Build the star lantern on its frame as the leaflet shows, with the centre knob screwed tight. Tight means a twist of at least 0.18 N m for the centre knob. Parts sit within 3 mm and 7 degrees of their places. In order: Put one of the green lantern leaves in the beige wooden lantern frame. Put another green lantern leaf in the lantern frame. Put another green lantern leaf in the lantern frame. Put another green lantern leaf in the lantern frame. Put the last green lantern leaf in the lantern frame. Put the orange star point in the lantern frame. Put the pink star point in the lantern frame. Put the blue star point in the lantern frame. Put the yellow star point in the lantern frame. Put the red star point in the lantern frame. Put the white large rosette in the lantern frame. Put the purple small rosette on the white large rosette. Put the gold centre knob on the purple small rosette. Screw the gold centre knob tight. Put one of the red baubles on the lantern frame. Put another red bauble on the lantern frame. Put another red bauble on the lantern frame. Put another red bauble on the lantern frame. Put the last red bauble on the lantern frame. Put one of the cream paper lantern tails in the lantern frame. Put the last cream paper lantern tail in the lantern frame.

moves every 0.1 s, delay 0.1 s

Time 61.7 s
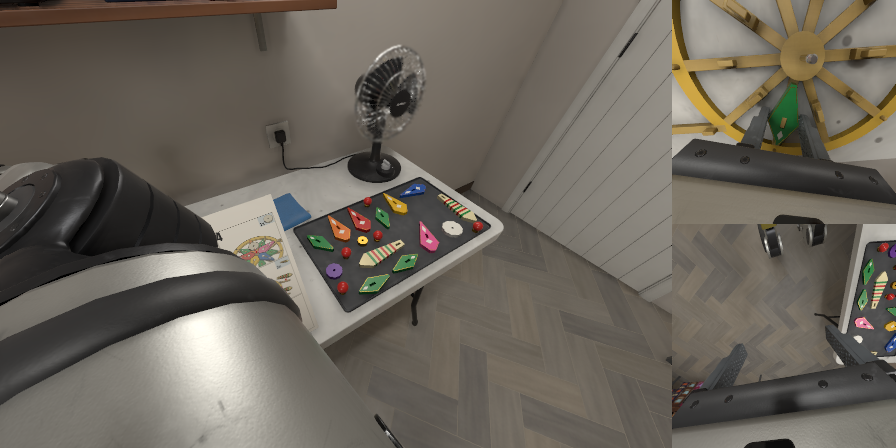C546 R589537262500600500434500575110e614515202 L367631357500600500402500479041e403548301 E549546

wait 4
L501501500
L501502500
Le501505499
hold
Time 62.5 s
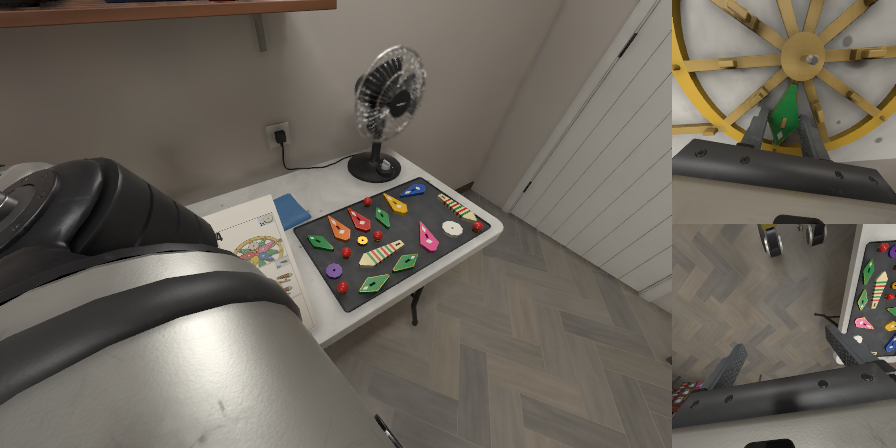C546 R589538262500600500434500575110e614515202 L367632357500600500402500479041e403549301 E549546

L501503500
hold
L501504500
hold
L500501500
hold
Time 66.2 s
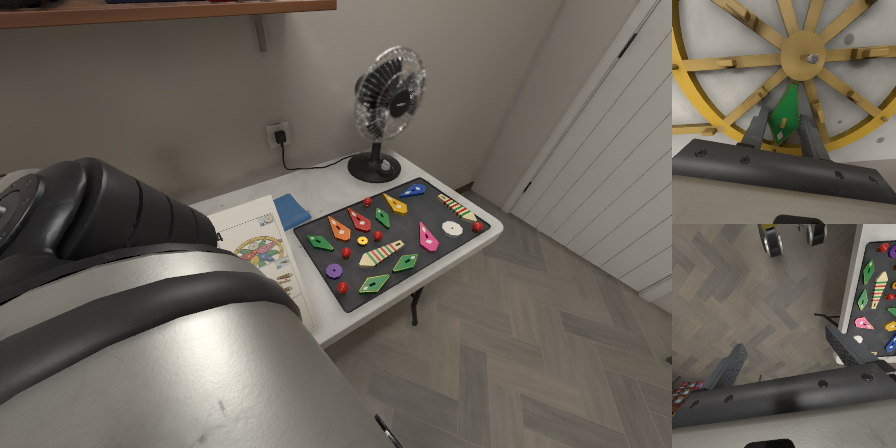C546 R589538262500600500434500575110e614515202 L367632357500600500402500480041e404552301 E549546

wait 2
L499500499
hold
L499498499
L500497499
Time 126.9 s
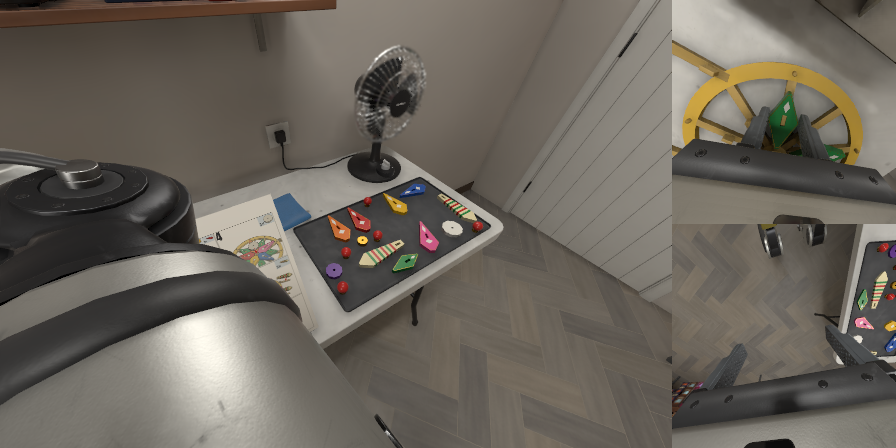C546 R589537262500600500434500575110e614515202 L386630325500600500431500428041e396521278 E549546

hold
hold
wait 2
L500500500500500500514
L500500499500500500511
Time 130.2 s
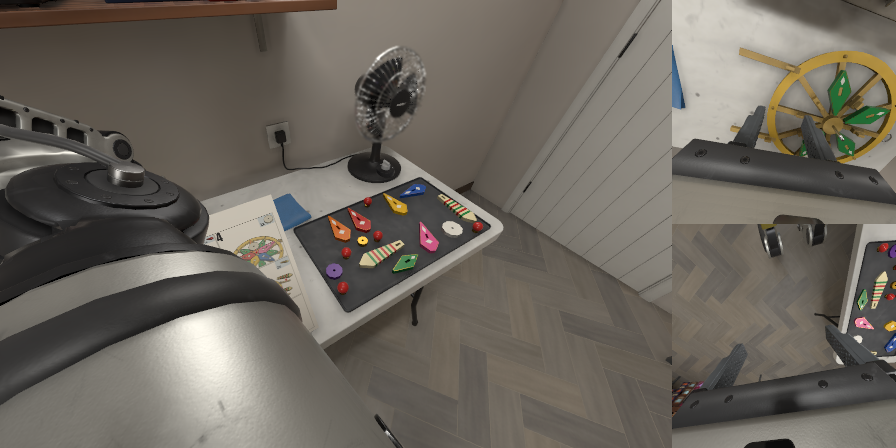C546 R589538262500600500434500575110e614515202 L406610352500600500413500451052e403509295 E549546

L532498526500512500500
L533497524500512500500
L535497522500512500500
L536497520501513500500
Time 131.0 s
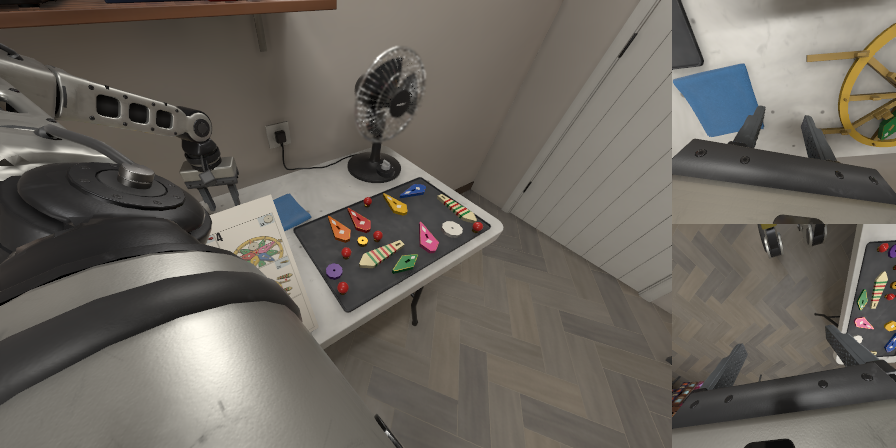C546 R589538262500600500434500575110e614515202 L436608369500600500401500485052e409517313 E549546

L544500510500512500500
L542501508500512500500
L541501506501512500500
L542501504501511500500
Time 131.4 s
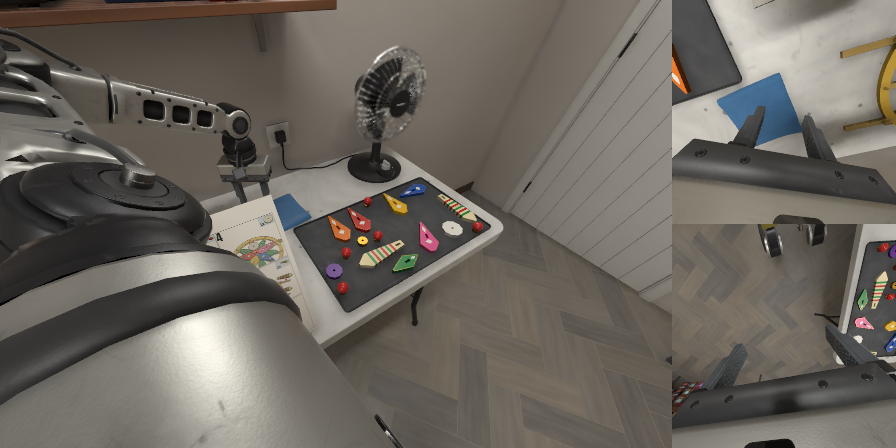C546 R589538262500600500434500575110e614515202 L455609372500600500400500504052e415523321 E549546

L543501502500511500500
L545499500500512500500
L545497498500512499500
L543497496500512499500
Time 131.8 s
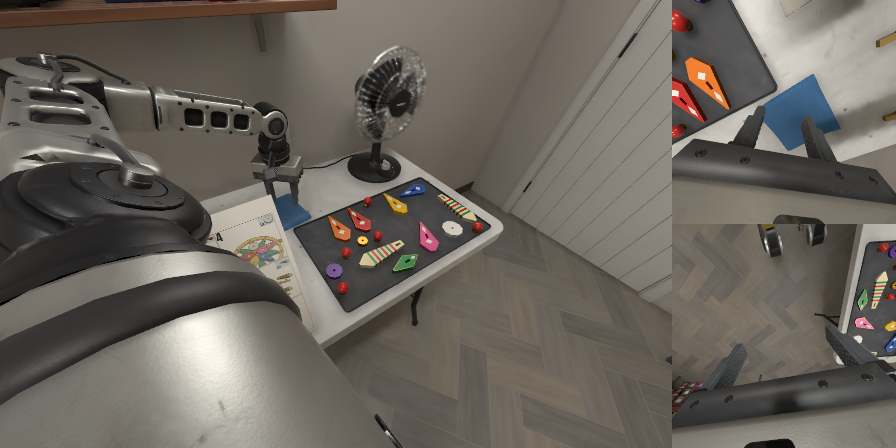C546 R589538262500600500434500575110e614515202 L475608372500600500402500521052e422531329 E549546

L541499494500512500500
L542500492500512500500
L542500490500512500500
L541500488500512500500
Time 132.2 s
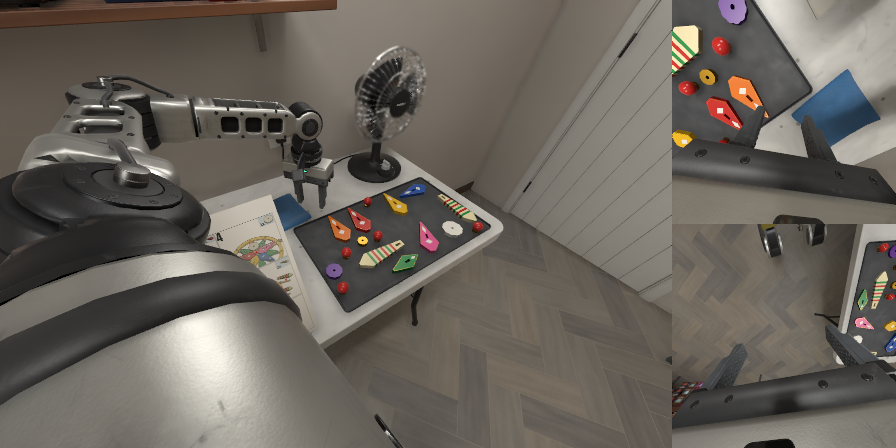C546 R589538262500600500434500575110e614515202 L495608368500600500409500541052e431539335 E549546

L540500487500512500500
L538501484500511500500
L536501482500511500500e524509509
L529499485500509500500e520505508
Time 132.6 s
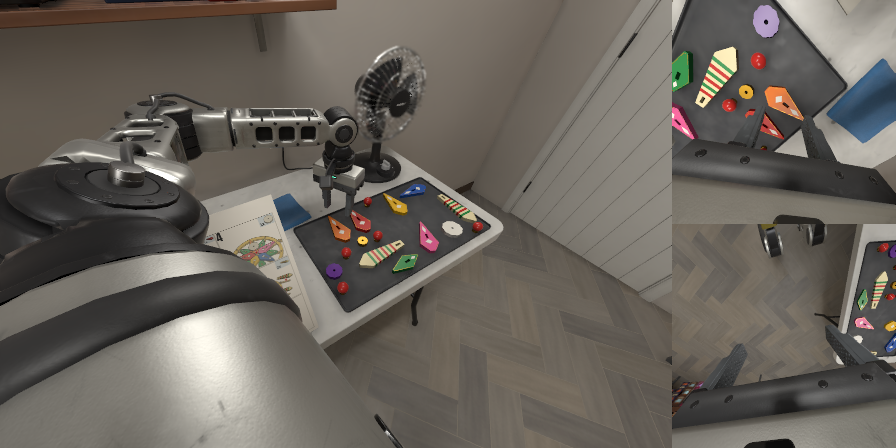C546 R589538262500600500434500575110e614515202 L510608362499600500416500554052e442545339 E549546

L520499490500506499500
L510500494
hold
L500500500
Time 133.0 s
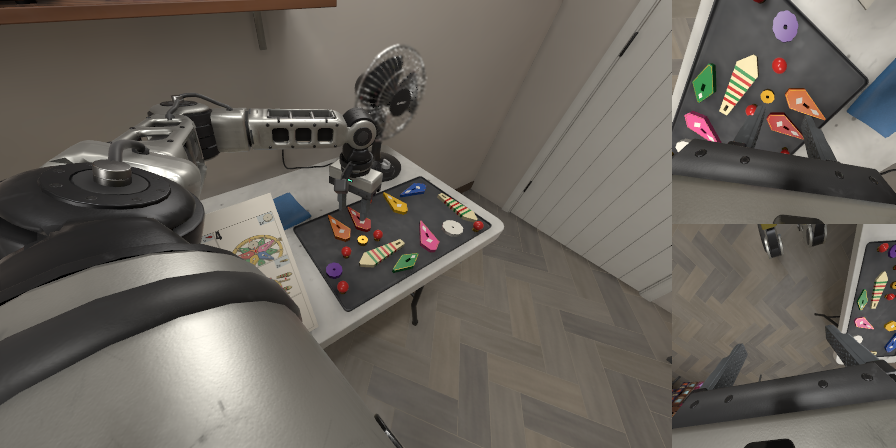C546 R589537262500600500434500575110e614514203 L515607359500600500419500559052e446545341 E549546

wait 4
Le502492502
Le502486503
Le502482503
Le502486502
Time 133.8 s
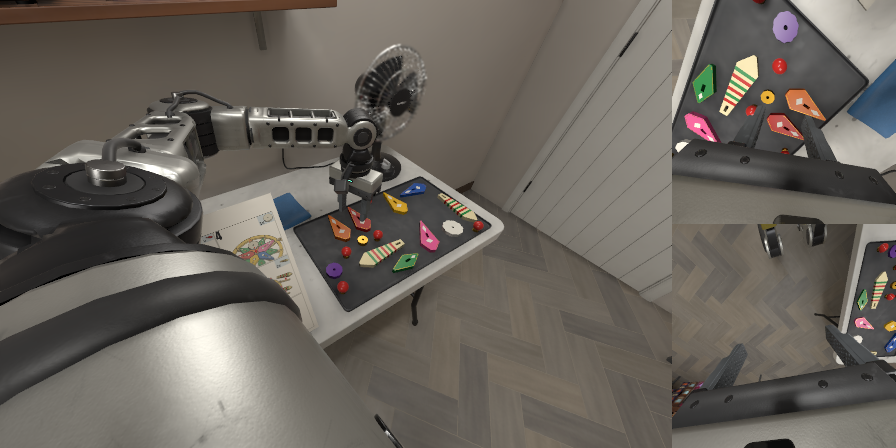C546 R589537262500600500434500575110e614514203 L515607359500600500419500559052e446540342 E549546

Le502488502
Le503488502
Le503488502
Le503488502
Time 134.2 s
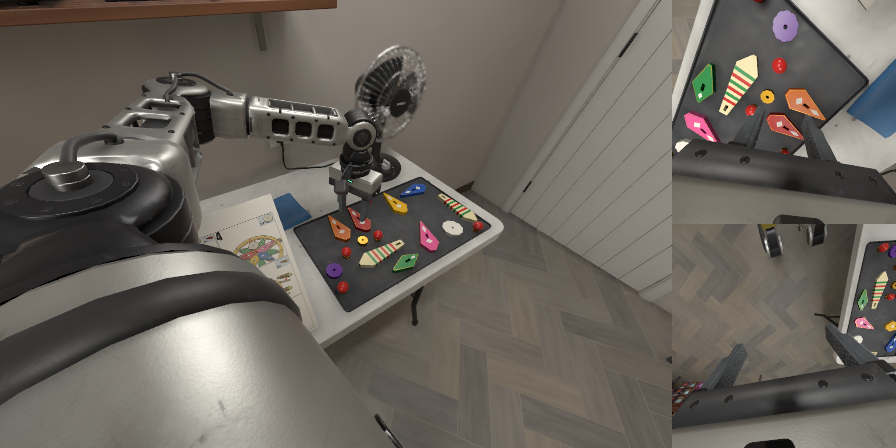C546 R589538262500600500434500575110e614515202 L515608359500600500419500559052e447536342 E549546

Le504490502
hold
Le502496501
hold
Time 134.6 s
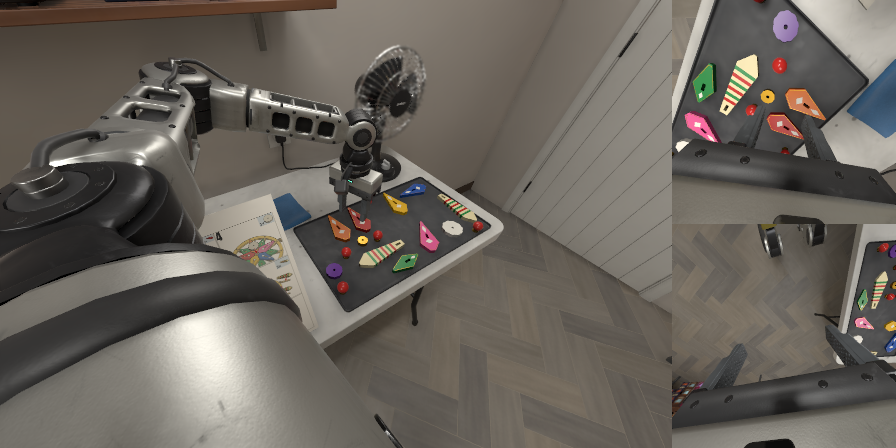C546 R589537262500600500434500575110e614515202 L515608359500600500419500559052e448533343 E549546

hold
hold
L506501496500503500500
L513503492500507500500
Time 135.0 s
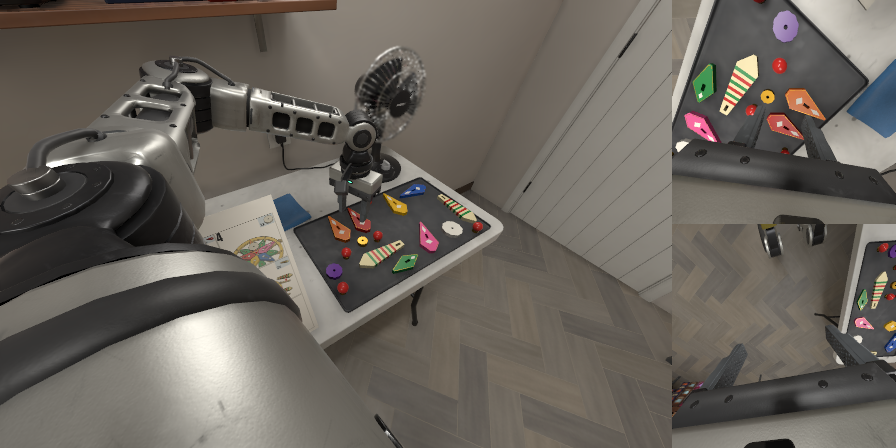C546 R589538262500600500434500575110e614515202 L516608358500600500420500560052e449533343 E549546

L524503487500511500500
L533502484500513500500
L535503481500513500500
Re500501500 L533505480500512500500e532500504
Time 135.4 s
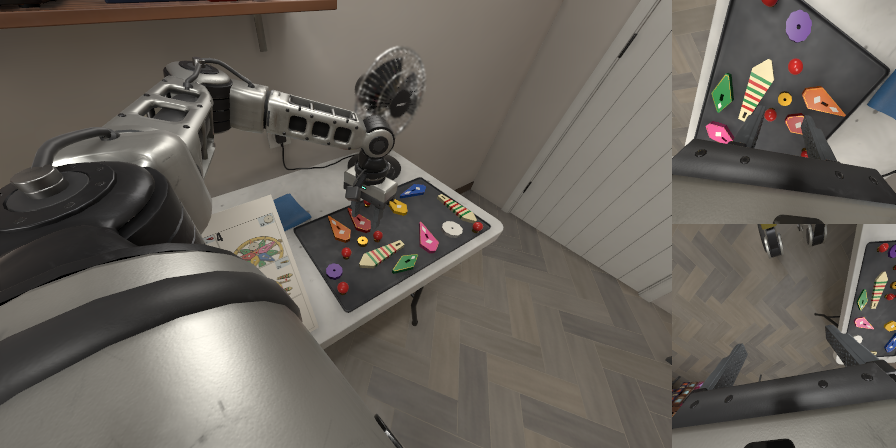C546 R589538262500600500434500575110e614515202 L529609352500600500432500573052e460534345 E549546

L531508481500511500500
L530510482500509500500
L529512481500505500500
L529515481500503500500
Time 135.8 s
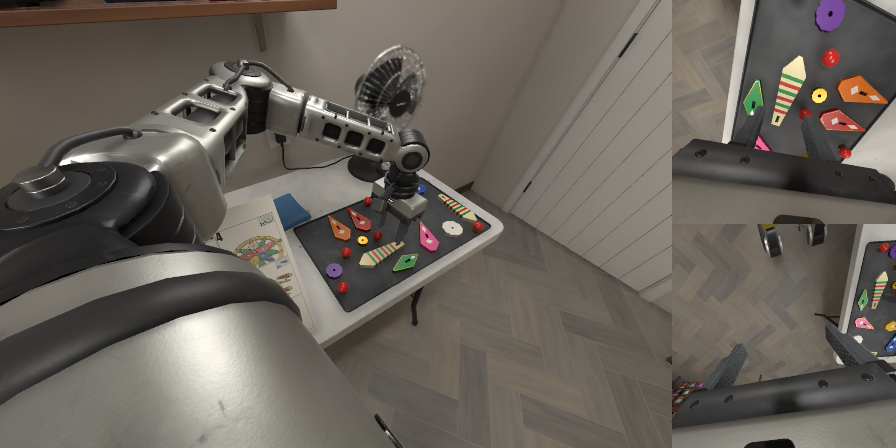C546 R589537262500600500434500575110e614515202 L542613343499600500442500582052e474536346 E549546

L526520484
L521525489
L512525495e517510496
L504521499
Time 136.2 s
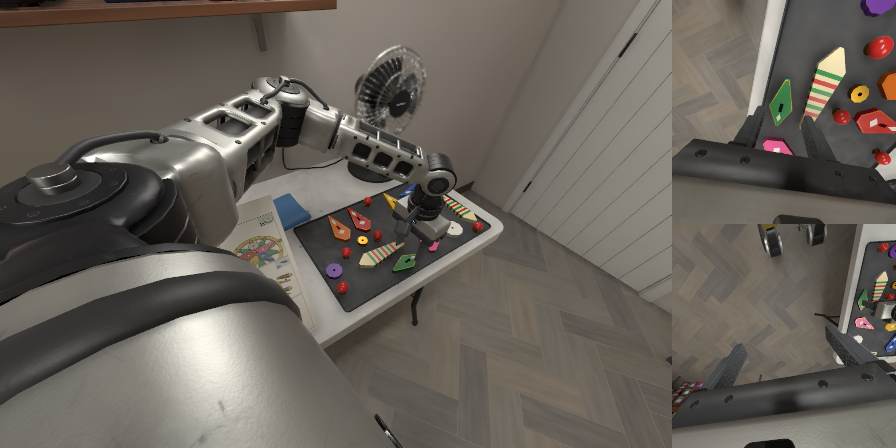C546 R589537262500600500434500575110e614515202 L551623338499600500443500582052e485541344 E549546

L500512500
hold
hold
L500500500
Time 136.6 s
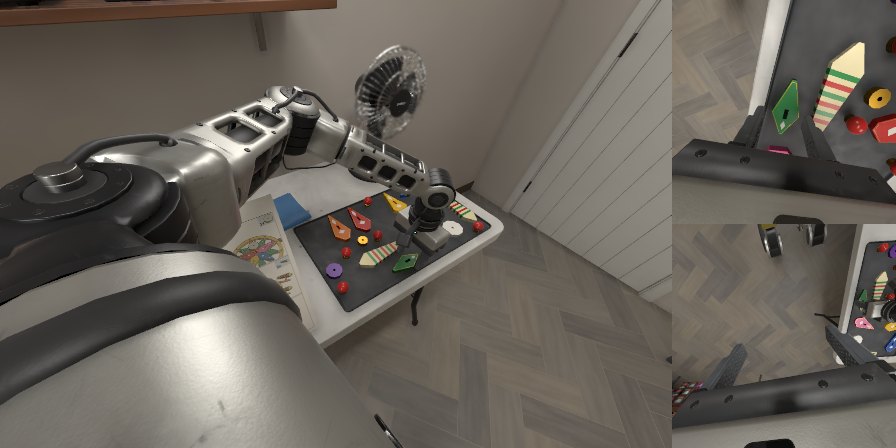C546 R589537262500600500434500575110e614515203 L551626338499600500443500582052e486542344 E549546

hold
L500502501
L500504501
L500504501
L499504500
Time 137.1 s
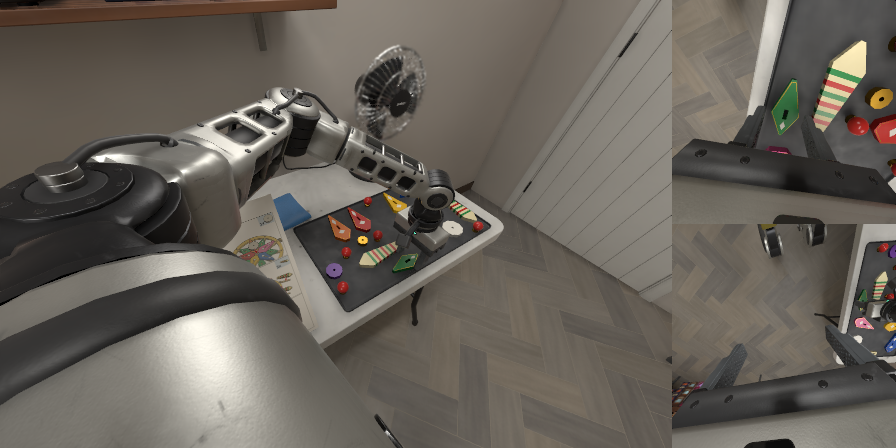C546 R589537262500600500434500575110e614515203 L551628339500600500443500582052e486543343 E549546

L499504500
L499505500
L500505500
L500504500
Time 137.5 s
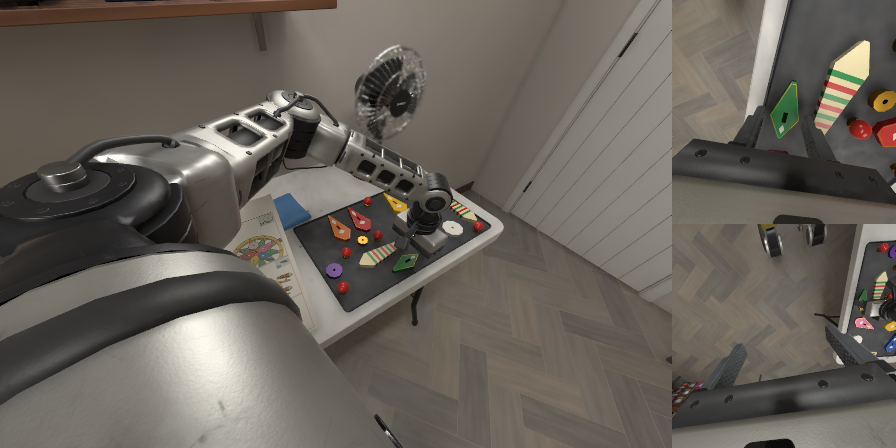C546 R589537262500600500434500575110e614515203 L551630338499600500443500582052e486544343 E549546

L500504500
L500504500
L500503500
hold
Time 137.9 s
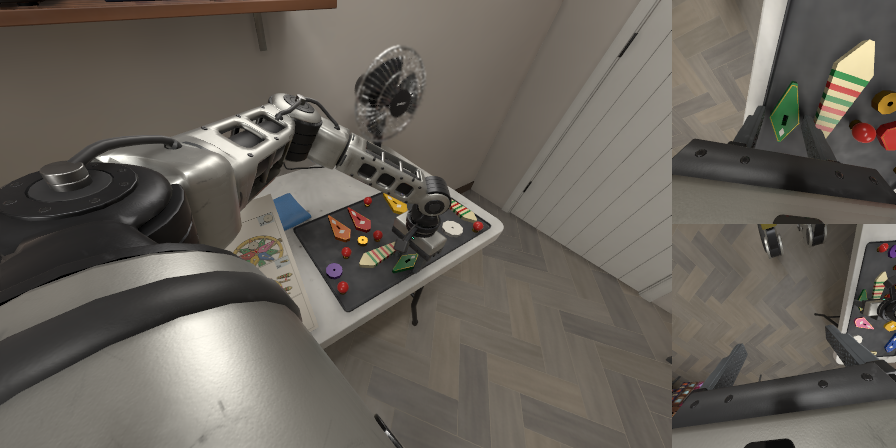C546 R589537262500600500434500575110e614515203 L551631339499600500443500582052e486545343 E549546

hold
L500500500500500500460
L500500500500500500460
L500500500500500500460
L500500500500500500490
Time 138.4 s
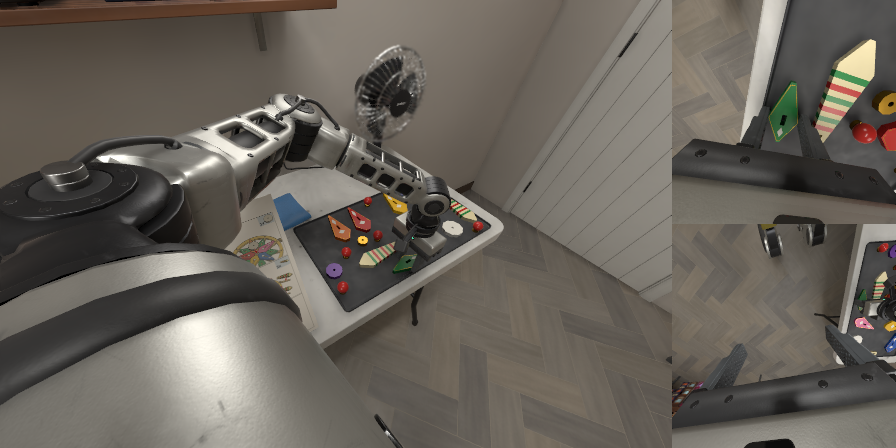C546 R589537262500600500434500575110e614515203 L551631339499600500443500582041e486545343 E549546

L500500500500500500490
L500500500500500500490
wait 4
L500490501
L500479502
L498468507
L495463512
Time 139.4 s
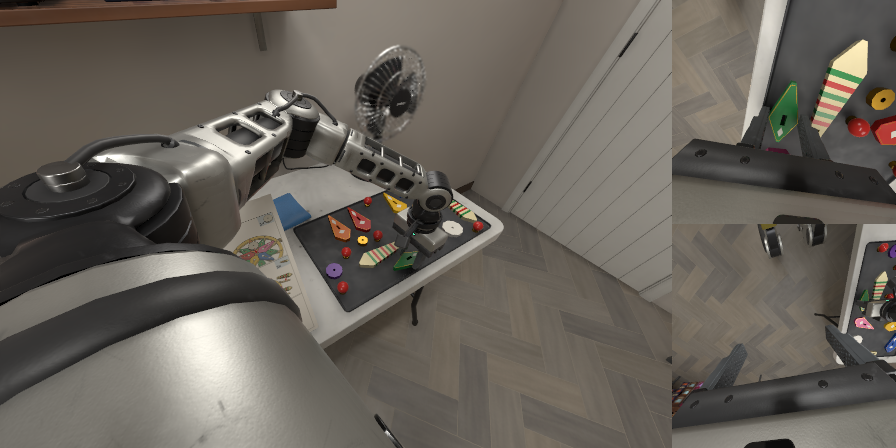C546 R589537262500600500434500575110e614515203 L550623340500600500443500582041e484541344 E549546

L491469523e485483504
L487481533e485488503
L484489539e484494502
L482492540500501500500e486497502
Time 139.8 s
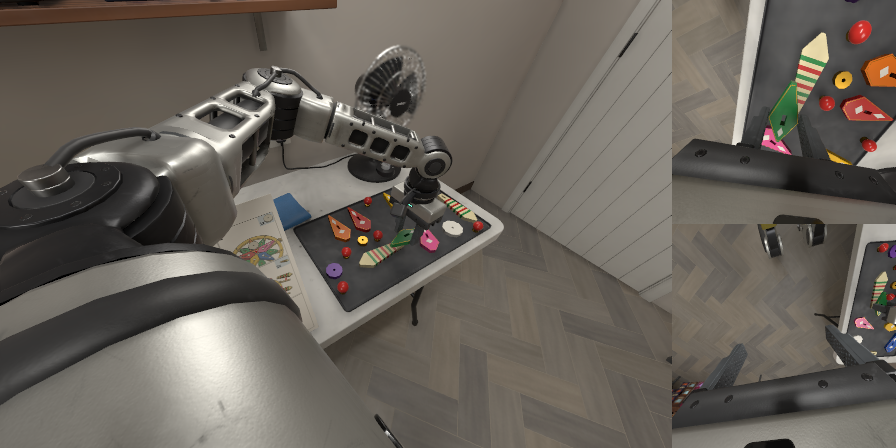C546 R589537262500600500434500575110e614515203 L545613353500600500443500582041e477536346 E549546

L482493540e488497501
L482493540
L479493540
L474495539
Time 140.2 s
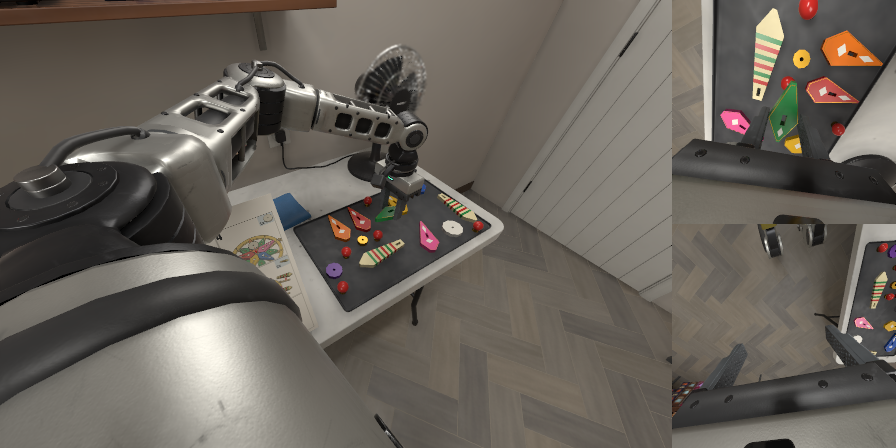C546 R589537262500600500434500575110e614515203 L537610370500600499444500583041e472535346 E549546

L471496536501501500500
L468498531
L463499520500501500500
L459501510e468496497
